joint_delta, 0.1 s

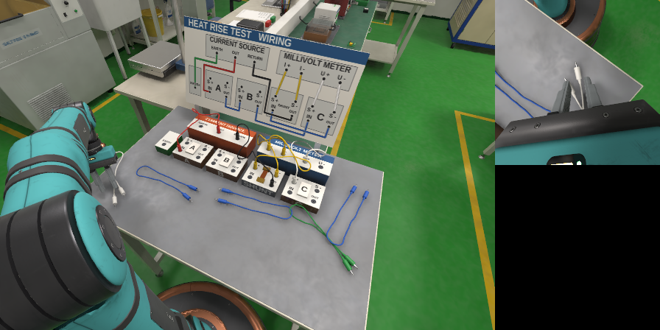R joints -44 1 112 3 92 8, 402 352 856, -34 -25 -91, -59 81 0, 26. Camera 67 -167 1484, 64 13 -76, 21 -98 2

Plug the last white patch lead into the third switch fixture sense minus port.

R499503504501494501500
